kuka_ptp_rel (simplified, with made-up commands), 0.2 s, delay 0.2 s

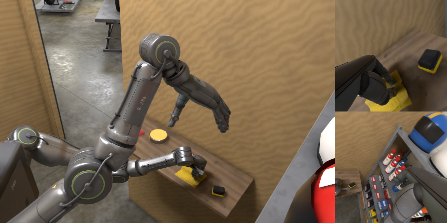R joints 123 9 33 14 -115 24, 711 14 630, 0 0 -100, 100 0 0, 114, tips 18 -13 147, 25 124 148, 5 125 149, -15 125 145, -33 123 122. L joints 53 14 68 -12 -94 45, 847 322 23, 0 0 -100, -74 -67 0, 0, tips 19 -45 147, 21 -64 148, 8 -54 74, -12 -51 66, -26 -50 60. Torso joints 913. Camera 550 -547 1081, 11 80 -59, 99 -10 6

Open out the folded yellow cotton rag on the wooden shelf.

R: PTP_REL {A1 0.05, A2 0.00, A3 -0.23, A4 0.00, A5 0.16, A6 -0.04}
L: PTP_REL {A1 2.43, A2 1.56, A3 1.26, A4 2.25, A5 -3.03, A6 0.04}
